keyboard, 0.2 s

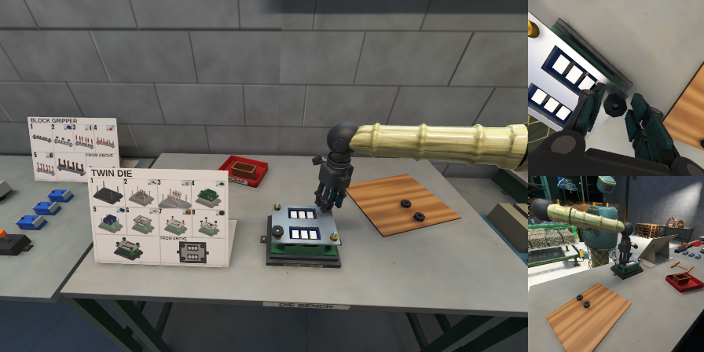R 210 524 534, 0 100 0, 92 0 38, 45. Base. Camera 659, 0 62 79, 100 0 0

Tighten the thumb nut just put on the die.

> d1 r1 q6 x25
